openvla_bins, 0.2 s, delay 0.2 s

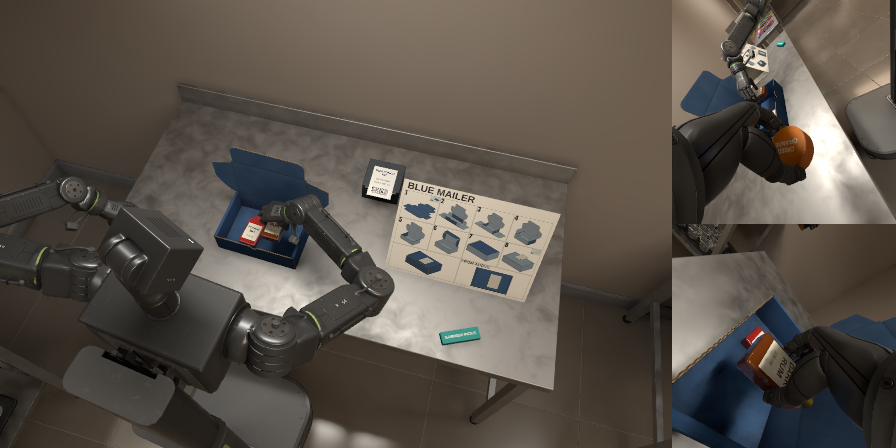R -178 3 1548, -1 33 94, -95 -30 10, 51, tips 13 8 105, 18 71 105, 3 72 106, -11 72 102, -23 68 92. L -560 19 1428, 1 50 87, -100 -3 2, 51, tips 13 -6 105, 17 -71 105, 4 -70 105, -11 -64 102, -23 -66 92. Base. Camera 1444, 0 -50 -87

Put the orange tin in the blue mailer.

128 138 145 128 128 128 114 128 128 128 128 128 128 128 128 128 128 128 128 128 128 128 128 128 128 128 128 128 115 128 128 128 128 128 128 128 128 128 128 128 128 128 128 128 128 128 128
